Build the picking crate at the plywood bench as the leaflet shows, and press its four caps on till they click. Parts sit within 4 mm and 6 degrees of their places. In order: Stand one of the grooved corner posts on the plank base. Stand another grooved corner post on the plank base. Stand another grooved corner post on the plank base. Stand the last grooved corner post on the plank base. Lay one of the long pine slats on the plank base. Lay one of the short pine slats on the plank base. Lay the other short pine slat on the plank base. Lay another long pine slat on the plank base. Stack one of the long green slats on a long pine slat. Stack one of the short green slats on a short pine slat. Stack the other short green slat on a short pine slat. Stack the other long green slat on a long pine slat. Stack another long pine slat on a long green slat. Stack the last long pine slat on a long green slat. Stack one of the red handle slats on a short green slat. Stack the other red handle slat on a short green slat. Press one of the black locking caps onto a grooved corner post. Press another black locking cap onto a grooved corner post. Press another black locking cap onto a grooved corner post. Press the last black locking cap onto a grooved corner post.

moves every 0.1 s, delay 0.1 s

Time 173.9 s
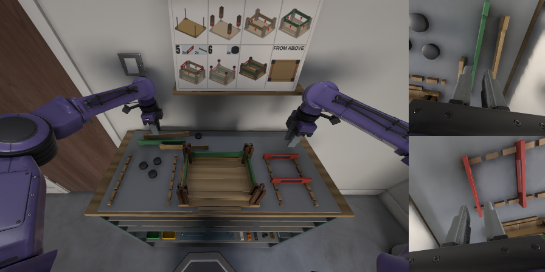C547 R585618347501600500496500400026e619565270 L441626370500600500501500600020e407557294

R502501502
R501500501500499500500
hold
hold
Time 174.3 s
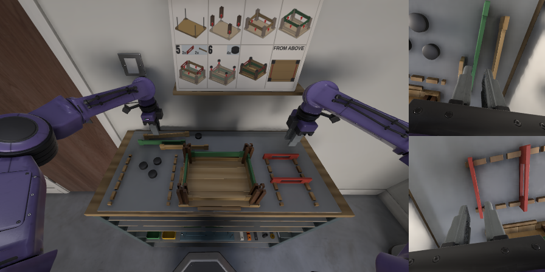C547 R586618348501600500500500400026e619565271 L441626370500600500501500600020e407557294

R500500499
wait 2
L499503499
L499506499
L499512499
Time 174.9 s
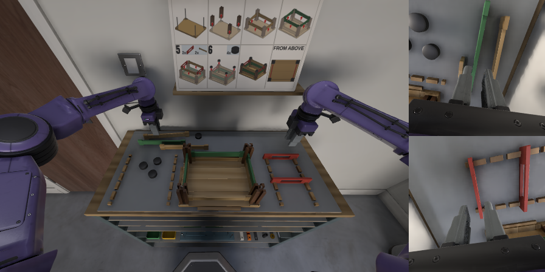C547 R586618347501600500500500400026e619565270 L441626370501600500501500600020e407557294

L499517499
L499522499
L499526499
L500528498500500501500
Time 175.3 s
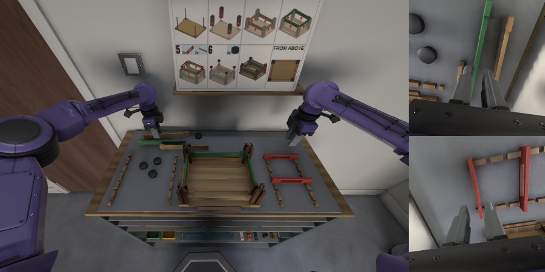C547 R586618347501600500500500400026e619565270 L441633370500600500501500600020e407560295

L500528498
L501526498e500514503
L500523499
L500518500
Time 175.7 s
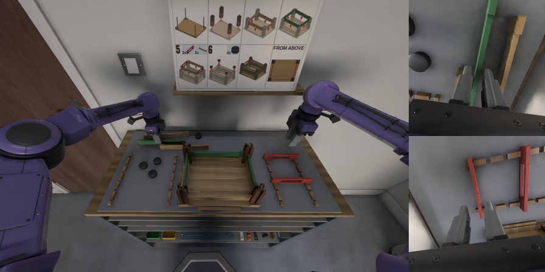C547 R586618347501600500499500400026e619565270 L441642369500600500501500600020e407564296

L500513500
hold
R500500500
hold
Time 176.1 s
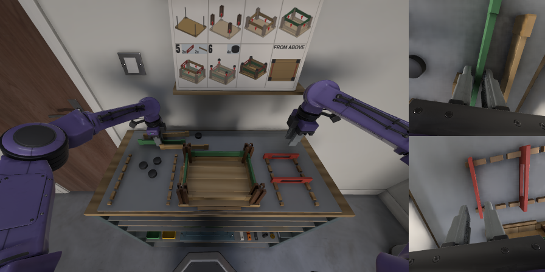C547 R586617347501600500500500400026e619565270 L441645369500600500501500600020e407565296

L500500500
L500500500500500500480
hold
L500500500
hold
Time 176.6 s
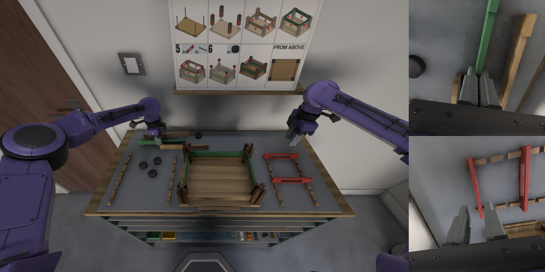C547 R586617347501600500500500400026e619565270 L441645369500600500501500600007e407565296

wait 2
L500497500
L499493500
L499487500
L499481499
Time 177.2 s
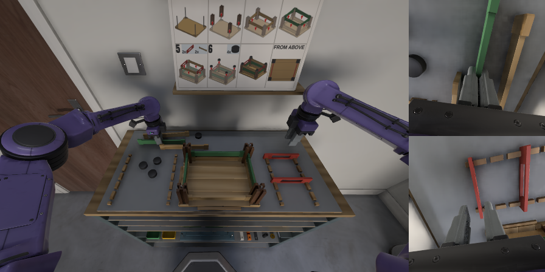C547 R586617347501600500500500400026e619565270 L441643369499600500501500600007e407564296

L500473500
L500466500
L500461498
L499458495
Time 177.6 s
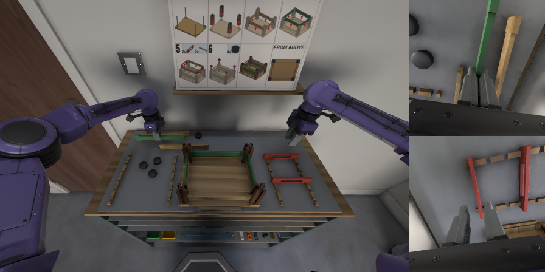C547 R586617347501600500500500400026e619565270 L441633369500600500501500600007e407559294

L499457488e489480488
L498458481
L498461476
L500465473
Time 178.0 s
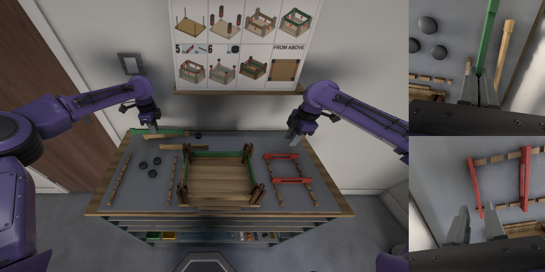C547 R586618347501600500500500400026e619565270 L440619364500600501501499600007e402552290

L505470470
L512474468
L521478464
L529481460e494483485
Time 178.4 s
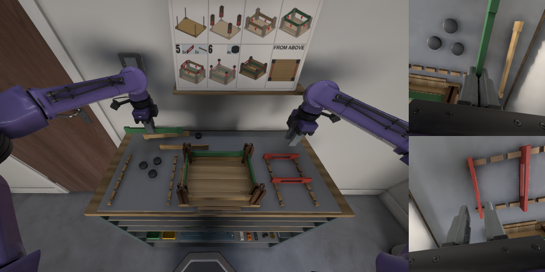C547 R586618347501600500500500400026e619565270 L444610354500600501501499600007e398545283

L536486455e497484487
L541490453e501485489
L545494453e506484492
L547497454
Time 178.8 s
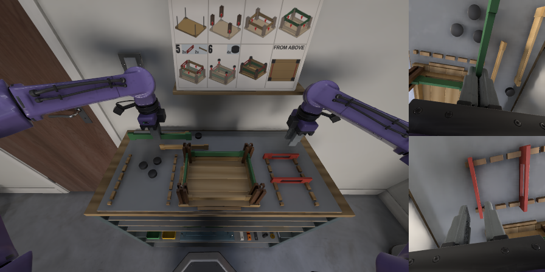C547 R586617347501600500500500400026e619565270 L458605337499600501501499600007e398539279

L548499455
L549501455
L549501456
L549500457e524486502
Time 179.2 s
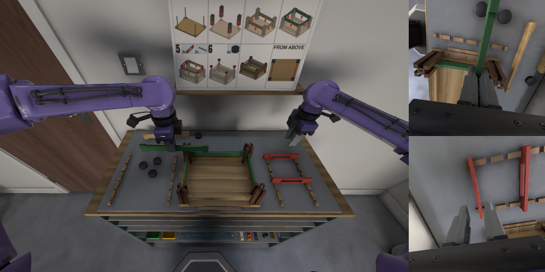C547 R586617347501600500500500400026e619565270 L472605324499600500501500600007e404533279

L549500458e527487503
L549500460e530488504
L549502463
L548503467
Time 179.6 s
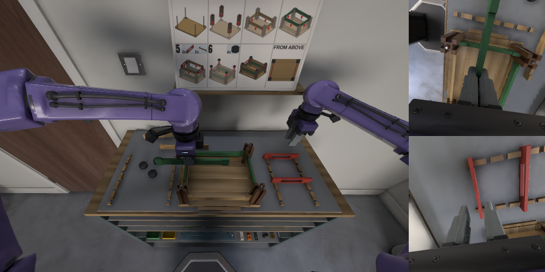C547 R586617347501600500500500400026e619565270 L489605311499600500501500600007e414529280

L544503471
L540502475
L532502480
L526504484
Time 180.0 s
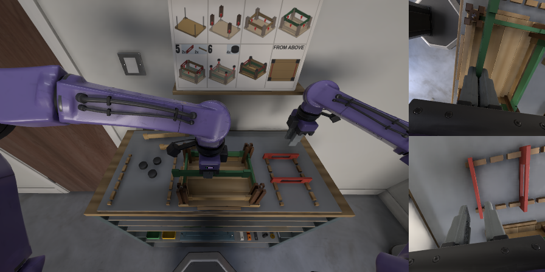C547 R586618347501600500500500400026e619565270 L503606302499600500501500600007e426526280

L518508488e515502505
L512512492
L506514496
L503514498
